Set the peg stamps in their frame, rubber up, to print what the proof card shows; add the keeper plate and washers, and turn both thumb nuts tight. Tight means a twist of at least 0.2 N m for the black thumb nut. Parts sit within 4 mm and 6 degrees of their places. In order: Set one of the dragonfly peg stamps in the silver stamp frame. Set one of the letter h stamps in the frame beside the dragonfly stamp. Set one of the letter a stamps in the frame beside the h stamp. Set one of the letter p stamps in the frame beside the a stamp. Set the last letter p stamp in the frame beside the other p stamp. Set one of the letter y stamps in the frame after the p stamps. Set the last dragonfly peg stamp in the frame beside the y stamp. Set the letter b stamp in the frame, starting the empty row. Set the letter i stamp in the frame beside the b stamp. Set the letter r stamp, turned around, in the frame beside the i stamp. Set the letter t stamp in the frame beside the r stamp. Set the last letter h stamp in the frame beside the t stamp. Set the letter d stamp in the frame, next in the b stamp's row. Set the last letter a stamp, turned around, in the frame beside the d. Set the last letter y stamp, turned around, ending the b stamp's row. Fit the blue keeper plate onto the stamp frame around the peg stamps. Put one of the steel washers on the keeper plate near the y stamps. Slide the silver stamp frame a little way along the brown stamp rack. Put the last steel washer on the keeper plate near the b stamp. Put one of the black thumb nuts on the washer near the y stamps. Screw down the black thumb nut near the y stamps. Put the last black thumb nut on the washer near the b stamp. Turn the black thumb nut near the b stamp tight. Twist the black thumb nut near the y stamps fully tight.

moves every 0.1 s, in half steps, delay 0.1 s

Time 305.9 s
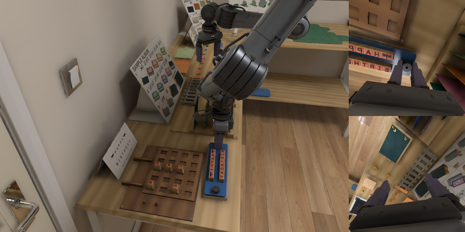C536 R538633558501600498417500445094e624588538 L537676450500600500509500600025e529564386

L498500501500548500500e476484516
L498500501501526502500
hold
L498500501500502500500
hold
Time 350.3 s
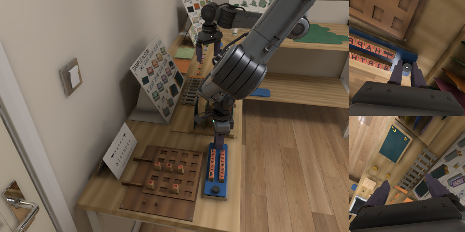C536 R538633558501600498417500445094e624588538 L537677450499600500496500600025e530565386

hold
L499498503500528500500e482490509
L499498503500550500500
L498498501500536500500
L499500503502514499500
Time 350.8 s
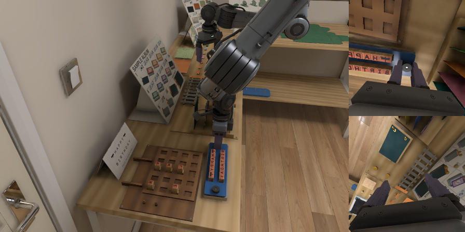C536 R538633558501600498417500445094e624588538 L537677450499600500523500597025e526563388

hold
hold
L500500500500528500500
L500500500500550500500
L500500500500536500500
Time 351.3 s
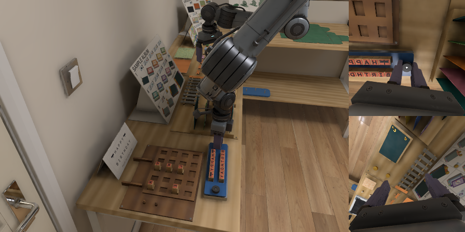C536 R538633558501600498417500445094e624588538 L537677450500600500533500594025e525562389

hold
hold
L502500499500502500500
hold
L502500499500510500500
L502498499500524500500
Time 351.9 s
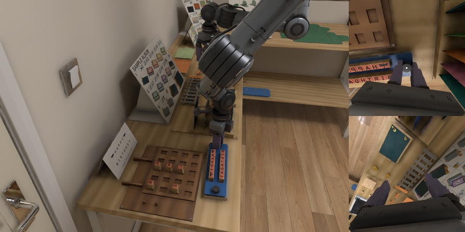C536 R538633558501600498417500445094e624588538 L537677450500600501548500588024e523561390

L502498499500532500500
L499498498500534500500
L497498499500528500500
L497498499500516500500
hold
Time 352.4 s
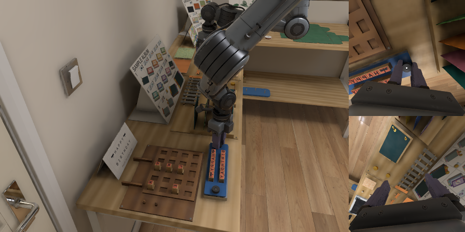C536 R538633558501600498417500445094e624588538 L537677450500600501568499573024e521559392

hold
L497498499500502500515
L497498499500502500512
hold
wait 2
L502500499500500500500
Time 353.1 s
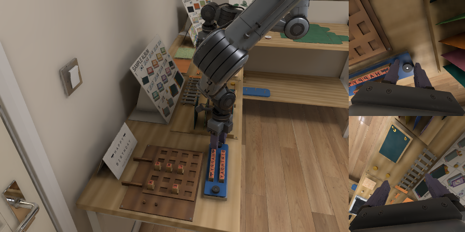C536 R538633558501600498417500445094e624588538 L537677450500600501569500572039e521559392

hold
hold
L500490500500492500500
L500478500500484500500
L499476498500476500500
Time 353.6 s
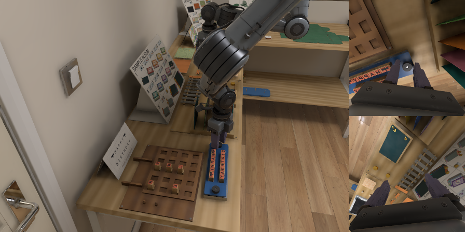C536 R538633558501600498417500445094e624588538 L537676450500600501567500574036e521559391

L499480498500468500500
L500482494500462500500
L497484488500462500500
L495490483500462500500
L496496480500464500500
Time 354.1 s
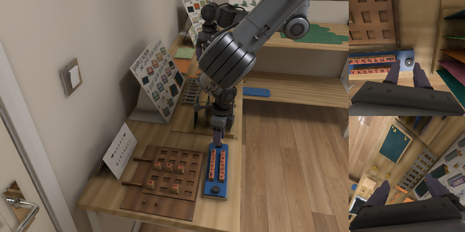C536 R538633558501600498417499445094e624588538 L537670448499600501539499592036e523558385

L498498479500464500500
L498498479500464500500
L496500480500462500500
L496500480500462500500e510496481
L496500480500464500500
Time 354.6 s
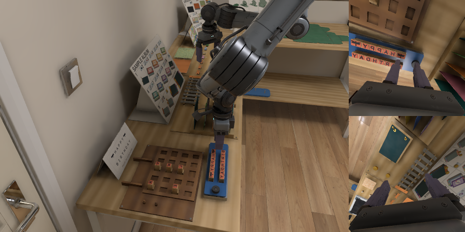C536 R538633558501600498417500445094e624588538 L536669443499600501507499600036e527558378

L494500481500464500500
L496500480500462500500
L496500480500462500500
L496500478500464500500
L496498480500464500500
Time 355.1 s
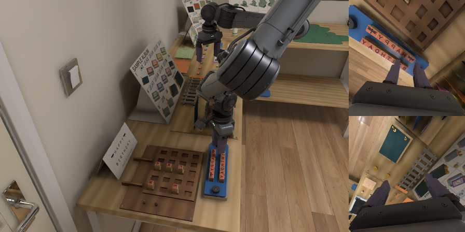C536 R538633558501600498417500445094e624588538 L535669438499600500471499596036e530557373

L498498479500464500500
L498500479500464500500
L496502478500462500500
L496502480500462500500
L496500478500464500500
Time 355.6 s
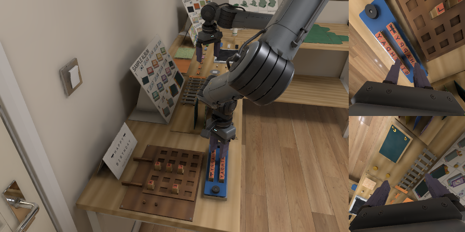C536 R538633558501600498417500445094e624588538 L534669432499600500439499579036e535556367

L496500478500464500500
L496500480500462500500
L496500480500464500500
L496500480500464500500
L496498480500462500500
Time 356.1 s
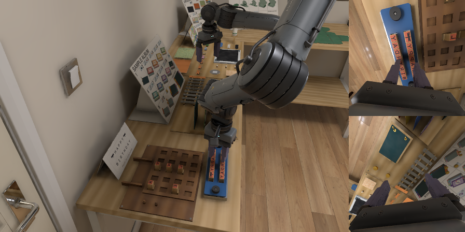C536 R538633558501600498417500445094e624588538 L533669426499600500413499550036e539555362

L496498480500464500500e506490489
L496500480500464500500
L496502478500462500500
L498502479500462500500
L496500480500464500500
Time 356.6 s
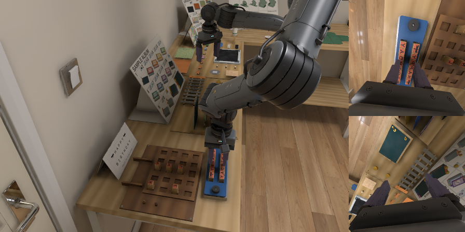C536 R538633558501600498417500445094e624588538 L532669420500600499401500516036e542553359

L496500480500464500500
L496500480500464500500
L498500479500464500500
L496500480500462500500
L496500480500462500500
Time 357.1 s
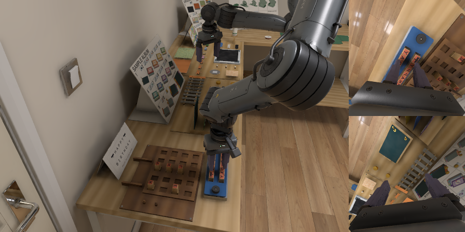C536 R538633558501600498417500445094e624588538 L530669415500600499402500480036e545552355

L494500481500464500500
L496500480500464500500
L496498480500464500500
L496498480500462500500
L496500480500462500500
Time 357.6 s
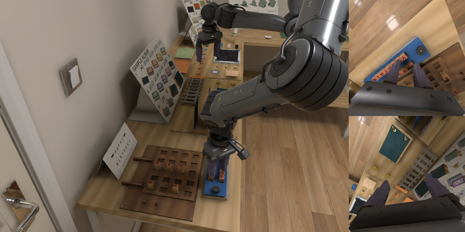C536 R538633558501600498417500445094e624588538 L529669410500600499413500450036e548550352

L496500480500464500500
L496500478500464500500e503490490
L497502477500464500500
L496500478500462500500
L497500477500462500500
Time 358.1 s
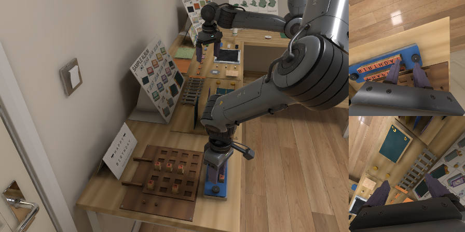C536 R538633558501600498417500445094e624588538 L528669403500600499440500420036e550548350

L496500478500464500500
L497502482500464500500
L496508484500464500500
L497514486500466500500
L499522492500476500500
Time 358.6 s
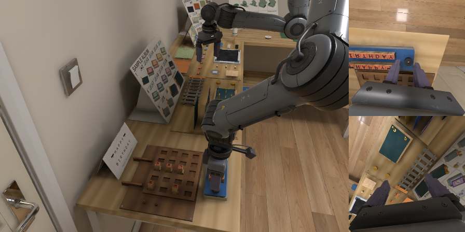C536 R538633558501600498417500445094e624588538 L527670398501600499471500404036e553547348

L501528497500488500500
L502528499
L502520499
L500510500
hold
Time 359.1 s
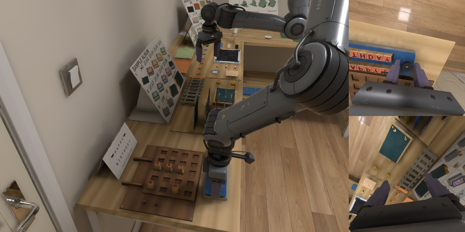C536 R538633558501600498417500445094e624588538 L527677397501600499479500402036e554551350

hold
hold
hold
L496500500
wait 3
L500500500500500500464
hold
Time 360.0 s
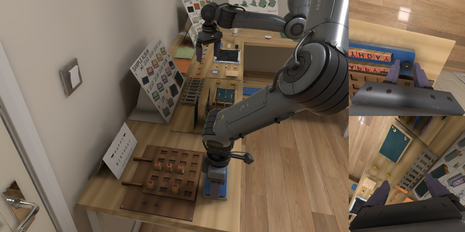C536 R538633558501600498417500445094e624588538 L526677397501600499479500402036e553551350

hold
hold
hold
hold
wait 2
L502500499500504500500
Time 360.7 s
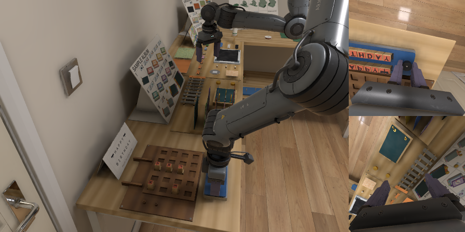C536 R538633558501600498417500445094e624588538 L526677397501600499479500402024e553551350

L500500500500528500500
L500500500500556500500
L500500500500568500500
L500500500500564500500e484492502
L500500500500540500500
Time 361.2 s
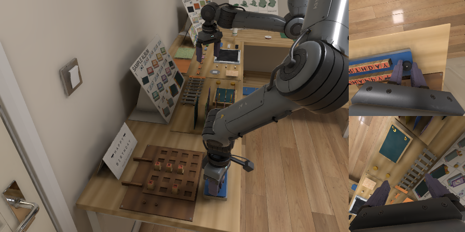C536 R538633558501600498417500445094e624588538 L526677397500600499442500418024e552550351

hold
hold
L499500498500522500500
L499500498500544500500
L499500498500550500500
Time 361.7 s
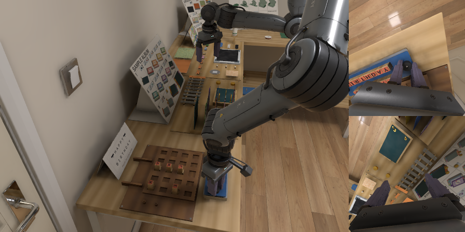C536 R538633558501600498417500445094e624588538 L526677397500600500425500433024e550549351

L499500498500546500500
L499500498498530501500
hold
hold
L499500498500516500500
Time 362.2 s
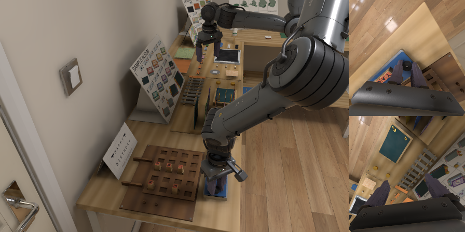C536 R538633558501600498417500445094e624588538 L527677397500600499410500456024e549549351

L497500497500532500500
L497500497500538500500
L497500497500536500500
L497500497500522500500
hold
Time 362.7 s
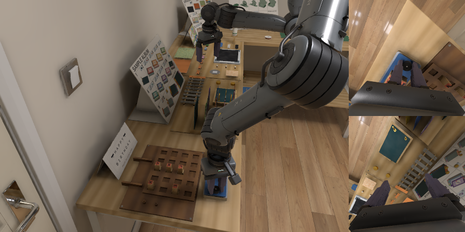C536 R538633558501600498417500445094e624588538 L527677397500600500402500481024e548548351

hold
L497500497498516501500
L497500497498532501500
L497500497501538502500
L497500497501536502500
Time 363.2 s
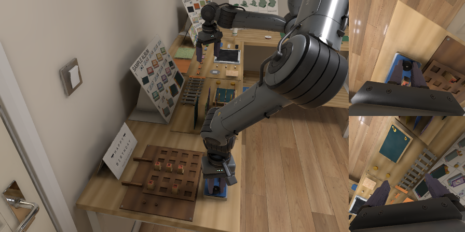C536 R538633558501600498417500445094e624588538 L527677397500600499400500497024e547548351

L497500497498522501500
L497500497498508501500
hold
hold
L497500499500518500500
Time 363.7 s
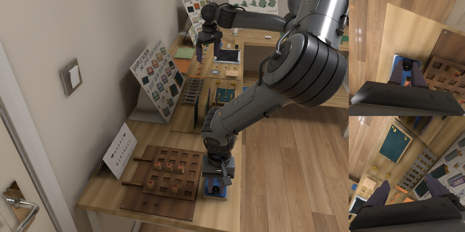C536 R538633558501600498417500445094e624588538 L527677397500600499400500509024e546548351

L497500499500534500500e488494503
L497500497500538500500
L496500500500536500500
L496500500499522503500
hold
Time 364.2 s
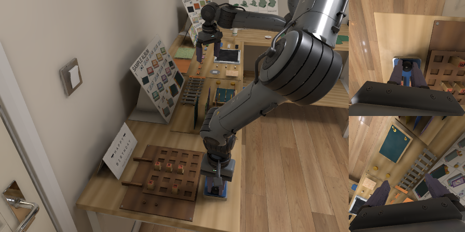C536 R538633558501600498417500445094e624588538 L527677397500600499406500535025e545547352

L498500501500502500500
hold
hold
L498500501500516500500
L498498501500532500500
L499498503500538500500
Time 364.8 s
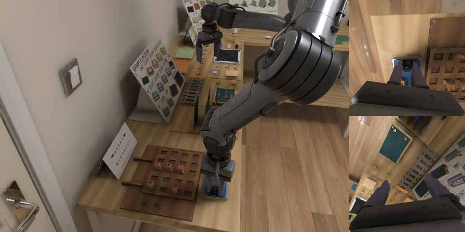C536 R538633558501600498417500445094e624588538 L527677396500600499410500544025e544547352

L499498503500536500500
L500498500500522500500
hold
hold
hold
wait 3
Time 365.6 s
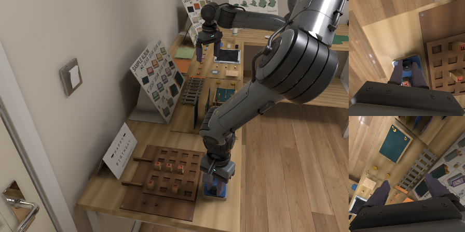C536 R538633558501600498417500445094e624588538 L527677397499600499421500561024e543546352

hold
L501498497500510500500
L501498497500520500500
L501498497500524500500
L502498499500524500500
L502498499500516500500
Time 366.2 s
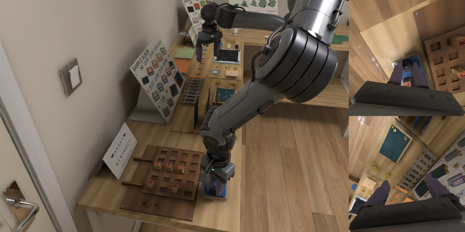C536 R538633558501600498417500445094e624588538 L527677396499600499429500571025e543546352

hold
hold
L503498503
L504500509
L504500516
L504500522
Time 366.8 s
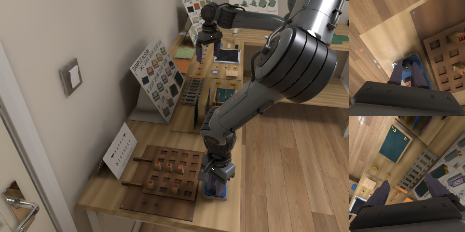C536 R538633557501600498417499445094e624588538 L527677396499600499432500574025e543546352

L504500526
L504500526
L505500528
L507500529
L507500527
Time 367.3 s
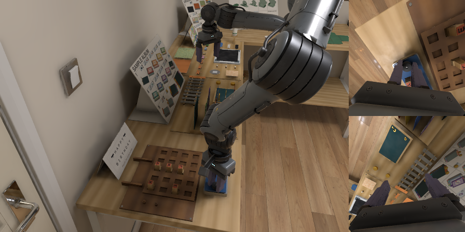C536 R538633557501600498417500445094e624588538 L528677401499600499433500574025e542548354

L506500526
L504500522
L504500520
L503500518
L505498517
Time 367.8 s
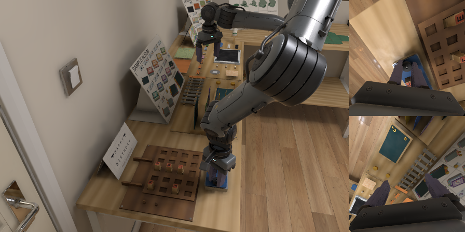C536 R538633558501600498417500445094e624588538 L529677405499600499433500574025e541549356

hold
hold
hold
L499498503502500499515
hold
hold
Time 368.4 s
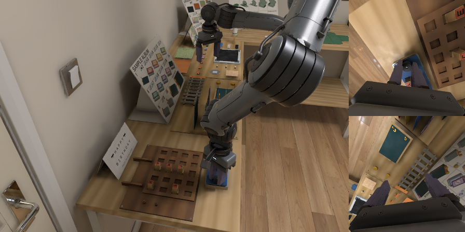C536 R538633558501600498417500445094e624588538 L530677407499600499433500574025e541550356

L499500503
hold
hold
hold
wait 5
L500482500
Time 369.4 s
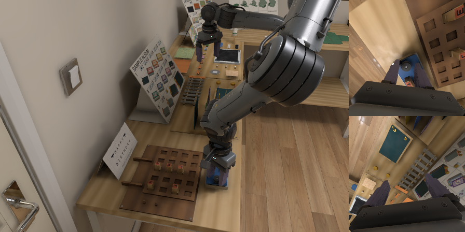C536 R538633558501600498417500445094e624588538 L530677408499600500433500574040e541550356

L500464500500500500540e494476485
L497450497500498500540
L497444493500494500540
L500448485500482500540
L504458479500470500540
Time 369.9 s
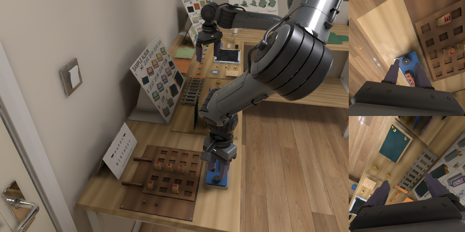C536 R538633558501600498417500445094e624588538 L529666407499600500431499572040e541544352

L505466470500464500540
L507470463500464500530
L509472462499464498500
L507472463499464498500
L507472463500466500500
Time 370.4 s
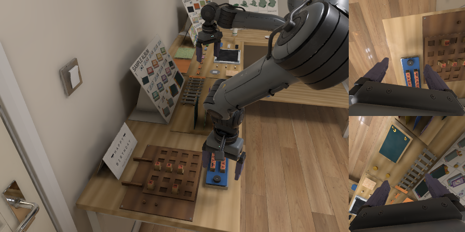C536 R538633558501600498417499445094e624588538 L531656399499600499411500546094e546534344

L506472461500466500500
L506474461500464500500
L506474465500466500500
L505476470500470500500
L503480475500476500500
